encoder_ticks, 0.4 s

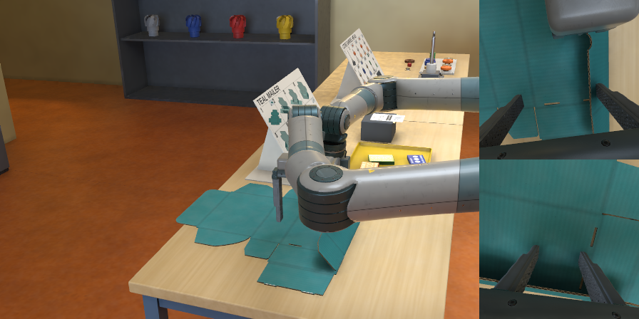R joints 82 25 -85 106 -97 93 -99, 560 -63 795, 1 0 -100, -1 -100 0, 70. L joints 86 26 -83 101 88 -96 -16, 590 86 840, -1 0 -100, -100 1 1, 128. Torso joints 577. Base. Camera 282 1271 1511, 35 -86 -38, -93 -35 -5
2980,2331,1081,3256,942,3111,924,70,3027,2347,1103,3197,3049,957,1867,128,577,0,0,2048

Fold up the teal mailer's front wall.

2969,2332,1074,3255,933,3103,921,70,3038,2367,1110,3303,3064,947,1955,128,581,0,0,2048
